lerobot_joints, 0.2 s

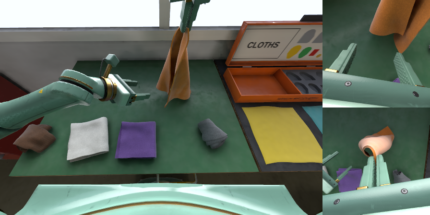R joints 129 22 -88 95 139 -116 99, 511 -64 1142, 30 1 -95, 22 -97 6, 4. L joints 59 51 -60 136 63 -68 48, 468 81 942, 53 -59 -61, -76 -65 -2, 71. Torso joints 261. Base. Head 0 57. Camera 168 0 1282, 54 0 -84, 0 -100 0
{"right_j1.pos": 128.6, "right_j2.pos": 22.2, "right_j3.pos": -87.9, "right_j4.pos": 95.0, "right_j5.pos": 138.8, "right_j6.pos": -115.8, "right_j7.pos": 98.6, "right_grip.pos": 3, "left_j1.pos": 59.4, "left_j2.pos": 51.0, "left_j3.pos": -59.8, "left_j4.pos": 135.6, "left_j5.pos": 62.9, "left_j6.pos": -67.8, "left_j7.pos": 48.2, "left_grip.pos": 65, "t1.pos": 260.9, "forward.pos": 0.0, "left.pos": 0.0, "turn_left.pos": 0.0, "pan.pos": 0.0, "tilt.pos": 57.2}

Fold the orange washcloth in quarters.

{"right_j1.pos": 129.8, "right_j2.pos": 21.7, "right_j3.pos": -89.2, "right_j4.pos": 94.6, "right_j5.pos": 138.6, "right_j6.pos": -114.7, "right_j7.pos": 102.6, "right_grip.pos": 5, "left_j1.pos": 55.5, "left_j2.pos": 49.7, "left_j3.pos": -58.9, "left_j4.pos": 136.2, "left_j5.pos": 55.6, "left_j6.pos": -65.7, "left_j7.pos": 51.4, "left_grip.pos": 67, "t1.pos": 260.9, "forward.pos": 0.2, "left.pos": 0.0, "turn_left.pos": 0.0, "pan.pos": 0.2, "tilt.pos": 57.1}
